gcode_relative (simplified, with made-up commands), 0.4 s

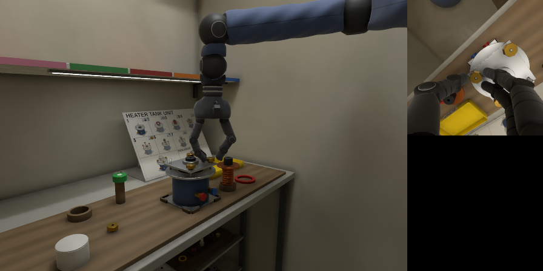R 832 -244 161, 1 0 -100, 70 72 1, 27, tips 0 -26 176, 15 25 178, -15 24 178. Base. Camera 369 310 344, 66 -73 -17, -74 -67 1

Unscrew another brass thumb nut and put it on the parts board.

G91 G1 X-0.3 Y0.5 Z-0.8 A0.0 B0.0 C-38.1 S27.5
